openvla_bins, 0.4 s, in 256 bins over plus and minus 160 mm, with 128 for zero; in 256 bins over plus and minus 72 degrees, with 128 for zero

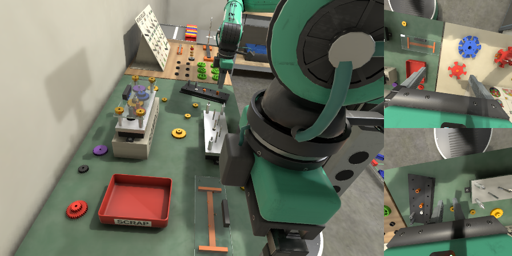R 122 -189 949, -11 78 62, 0 62 -78, 24. L 62 105 253, -10 78 62, -2 62 -78, 110. Base. Camera 552, 10 -78 -62

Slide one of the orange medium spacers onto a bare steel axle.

140 93 183 125 146 142 60 128 128 128 128 128 128 255 128 128 128
